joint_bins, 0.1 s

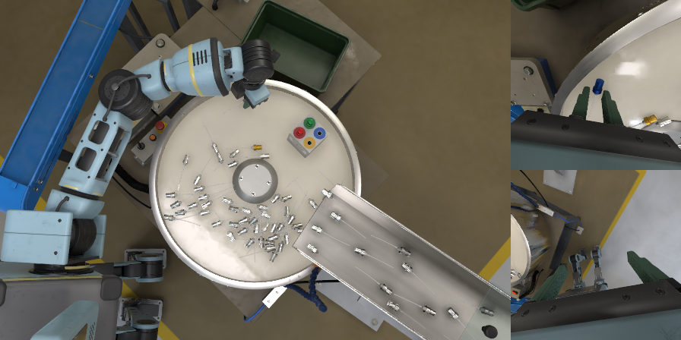R joints 162 38 -77 103 -51 115 -103, 394 -176 283, 0 0 -100, 0 -100 0, 110. L joints 129 77 -85 67 93 -108 28, 454 628 17, -16 -11 -98, 60 -80 0, 23. Torso joints 264. Base. Camera 498 290 1042, 0 14 -99, 100 5 0

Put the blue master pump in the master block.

128 128 128 128 128 128 128 255 128 123 128 119 126 128 123 54 128 128 128 128
